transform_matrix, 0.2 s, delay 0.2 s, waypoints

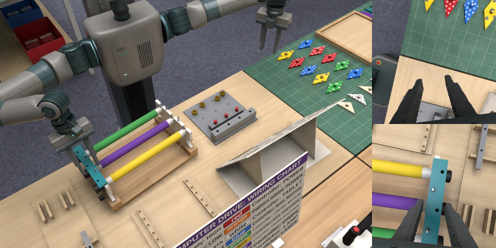R 523 -356 1008, 24 4 -97, 16 -99 0, 44. L 397 498 1060, 0 0 -100, 87 50 0, 45. Base. Camera 1224 -318 1902, -58 28 -76, 49 87 -6
right matrix: 0.958 0.156 0.240 0.523 0.150 -0.988 0.042 -0.356 0.244 -0.004 -0.970 1.008; gripper: 0.044
left matrix: -0.497 0.868 -0.003 0.397 0.868 0.497 0.000 0.498 0.001 -0.003 -1.000 1.060; gripper: 0.045
base: 0.000 0.000 0.000

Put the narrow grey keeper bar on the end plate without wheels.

right matrix: 0.959 0.155 0.239 0.523 0.151 -0.988 0.035 -0.356 0.242 0.002 -0.970 1.012
left matrix: -0.492 0.871 0.002 0.397 0.871 0.492 -0.010 0.498 -0.010 -0.003 -1.000 1.060
